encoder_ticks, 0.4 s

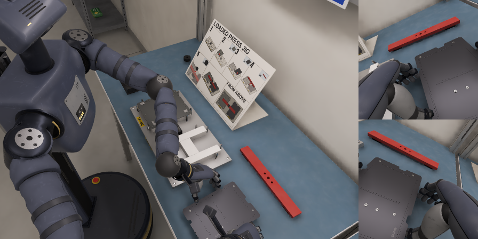R joints 64 55 -69 71 101 -53 -18, 625 -320 33, -12 23 -97, 89 47 0, 67, tips 14 6 124, 20 88 125, 4 88 125, -12 89 122, -27 87 110. L joints 72 -16 -91 68 34 -96 125, 538 -180 32, 15 -21 -97, -81 -59 0, 67, tips 14 -6 125, 21 -88 125, 4 -88 125, -12 -89 122, -27 -89 109. Torso joints 680. Base. Camera 474 -618 897, -4 66 -75, 100 4 -1
2781,2671,1266,2860,3201,1444,1848,67,14,6,124,20,88,125,4,88,125,-12,89,122,-27,87,110,2872,1871,1017,2827,2438,958,3466,67,14,-6,125,21,-88,125,4,-88,125,-12,-89,122,-27,-89,109,680,0,0,2048

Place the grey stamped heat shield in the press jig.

2804,2685,1268,2896,3190,1423,1887,68,16,5,124,22,88,126,4,88,125,-12,89,122,-28,90,109,2913,1874,1022,2845,2478,943,3469,67,16,-5,125,21,-87,125,4,-88,125,-12,-89,122,-28,-91,108,680,0,0,2048
